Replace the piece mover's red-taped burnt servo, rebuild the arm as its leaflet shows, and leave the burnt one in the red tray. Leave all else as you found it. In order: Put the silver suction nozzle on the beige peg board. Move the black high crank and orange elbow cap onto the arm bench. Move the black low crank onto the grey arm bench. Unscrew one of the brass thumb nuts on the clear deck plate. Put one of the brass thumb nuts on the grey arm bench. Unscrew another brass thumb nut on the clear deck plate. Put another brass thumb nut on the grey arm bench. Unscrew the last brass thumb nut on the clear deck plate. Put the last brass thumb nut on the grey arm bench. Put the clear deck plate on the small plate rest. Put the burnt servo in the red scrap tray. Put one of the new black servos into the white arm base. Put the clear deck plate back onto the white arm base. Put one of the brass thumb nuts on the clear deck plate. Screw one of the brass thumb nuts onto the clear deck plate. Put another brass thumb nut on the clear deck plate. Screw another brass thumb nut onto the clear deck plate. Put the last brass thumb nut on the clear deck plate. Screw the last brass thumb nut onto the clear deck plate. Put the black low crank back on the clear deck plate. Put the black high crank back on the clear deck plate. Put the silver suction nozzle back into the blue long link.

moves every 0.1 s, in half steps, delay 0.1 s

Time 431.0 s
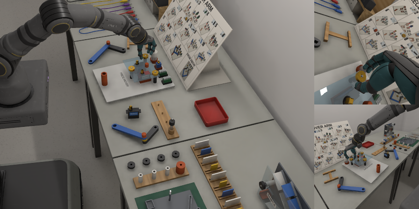C544 R491765592498600499576502565036t512515604i518563605m504563605e419675536

R504486496500612496500
R504484498500612496500
R502484500500612494500
R500488502498612496500
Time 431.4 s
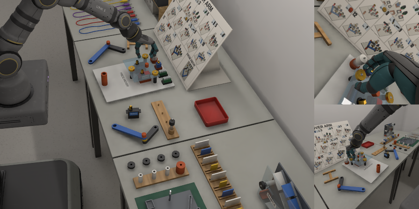C544 R491764591498600500598502520036t512515604i518563605m504563605e409673553

R498492502496612496500
R498496502496600498500
R498500502496582498500
R496506500496554500500
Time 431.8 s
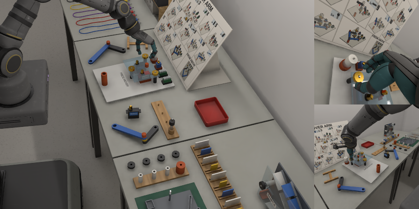C544 R491763591500600501590501457036t512515604i518563605m504563605e403682570

R498514500498530500500
R498516498
R500516498
R500512498
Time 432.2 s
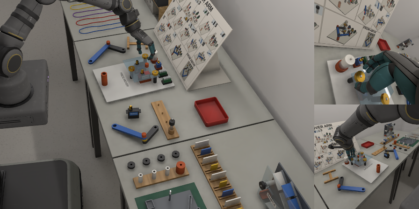C544 R491764591500600500581500442036t512515604i518563605m504563605e404685572

hold
hold
hold
Rt500502500i500499500m500498500
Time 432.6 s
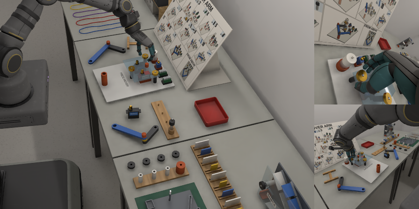C544 R491766591500600500581500441035t512515604i518563605m504563605e404686572

Rt500505500i500496500m500495500
hold
Rt500504500m500495500
Rt500504500i500496500m500495500
Rm500495500
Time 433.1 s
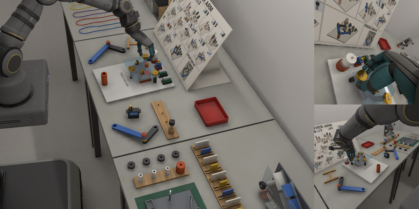C544 R491766591500600500581500441027t512520604i518559605m504558605e404686572

Rt500499500i500497500m500495500
Ri500497500m500495500
Ri500497500m500495500
Ri500496500m500495500
Ri500501500m500495500
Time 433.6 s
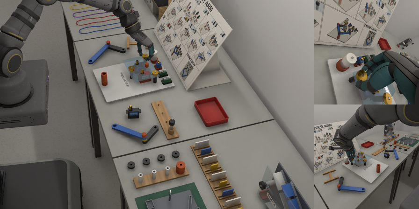C544 R491766591500600500581500441022t512519604i518555605m504552605e404686572

Rt500503500i500499500m500499500
R500500500t501510498i500495498m500498498
Rt502517496i499490497m500496497
Rt502517495i499490497m500494497
Rt501512497i499492498
Ri500492498
Rm500495498
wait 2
R500500498500490500500
R500500498500476500500
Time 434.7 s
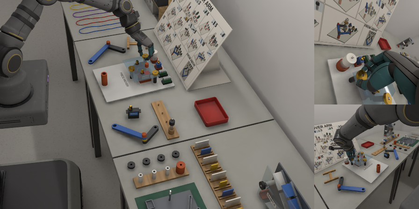C544 R491766591500600500581500441018t512522604i518554605m503550605e404686572

R502500498500454500500
R502500500500434500500
R502500500500420500500
R502500498500414500500
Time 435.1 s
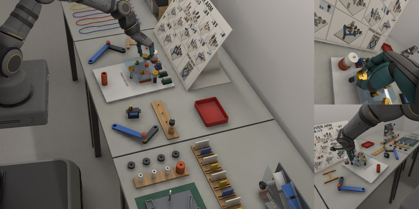C544 R491766591500600500590500457018t513522604i518554605m503550605e403682570

R502500498500412500500t500513497i499491498m501496499
R502502498500412500500
R502502500500410500500t500515496i500490497
R502502500500410500500t500517495i500488496m500494498
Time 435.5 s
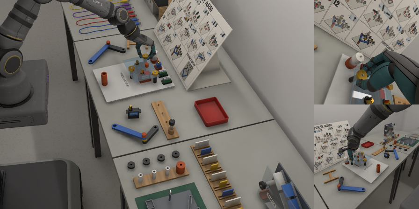C544 R491766591500600500600500501018t513522604i517554605m504550605e405676561

R502502502502410502500t500518495
R500502502502412502500t500517495
R500502502502412502500
R500502502502410500500
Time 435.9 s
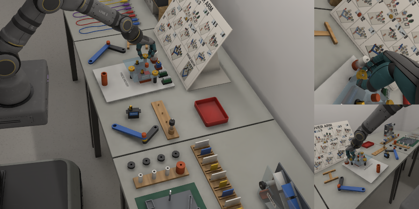C544 R491766592500600499588501547017t512522604i518554605m503550605e415674543

R500500500502410500500
R502500500504410500500
R502500500504410502500
R502500500504410502500
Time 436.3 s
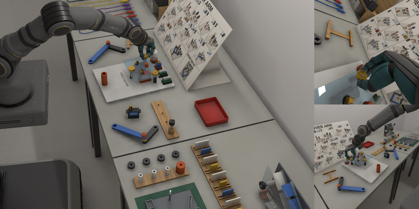C544 R491766592501600498558501582017t511522604i518553605m503550605e426683524

R500500500502410502500
R500500498502412502500
R500500498502422502500
R500502498502436502500
